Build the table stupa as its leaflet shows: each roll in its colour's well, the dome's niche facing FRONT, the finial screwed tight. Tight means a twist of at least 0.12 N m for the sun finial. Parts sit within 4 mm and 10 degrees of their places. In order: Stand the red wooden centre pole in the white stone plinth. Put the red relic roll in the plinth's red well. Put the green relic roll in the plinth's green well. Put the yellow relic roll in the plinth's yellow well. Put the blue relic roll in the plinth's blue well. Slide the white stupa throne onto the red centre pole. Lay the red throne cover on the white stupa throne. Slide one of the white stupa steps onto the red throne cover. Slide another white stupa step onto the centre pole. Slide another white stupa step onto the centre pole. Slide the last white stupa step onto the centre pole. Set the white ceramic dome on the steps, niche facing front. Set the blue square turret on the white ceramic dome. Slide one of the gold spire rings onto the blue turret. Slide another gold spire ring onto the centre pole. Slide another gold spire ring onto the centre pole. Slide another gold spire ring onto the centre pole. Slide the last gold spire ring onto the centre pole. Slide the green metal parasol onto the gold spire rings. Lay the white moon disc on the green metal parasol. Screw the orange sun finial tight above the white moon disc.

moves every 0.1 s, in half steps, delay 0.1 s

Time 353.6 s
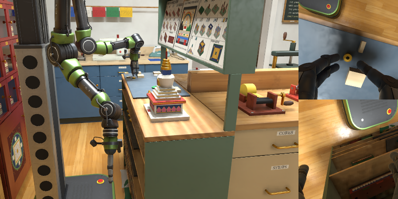C516 R465642492504598521502479598126t500412637i512587638m488587638e407531537 L475585702499600500465500594034t500526645i512475646m488475647e408533639

hold
L498512501
L497526502500500497500
L497532502
L496530501t500496500i500504500m500504500
L497522500t500495500i500505500m500505500
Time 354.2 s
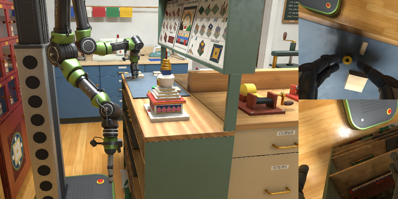C516 R465642492504598521502479598126t500412637i512587638m488587638e407531537 L475589702500600500465500594034t500526645i512475646m488475647e408533639

L497514500m500505500
Lt500495500i500505500m500505500
Lt500495500i500505500m500505500
Lm500505500
Lt500495500i500505500m500505500
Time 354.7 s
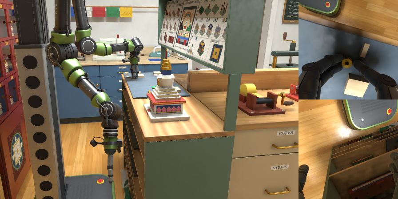C516 R465642492504598521502479598126t500412637i512587638m488587638e407531537 L474592702501600500465500594019t500519645i512482646m488482647e408533639

Lt500495500i500505500m500505500
Lt500501500i500505500m500506500
Lt500498499i500502499m500503499
Lt500494497i500503498m500504498
Lt500489496i500504498m500505497
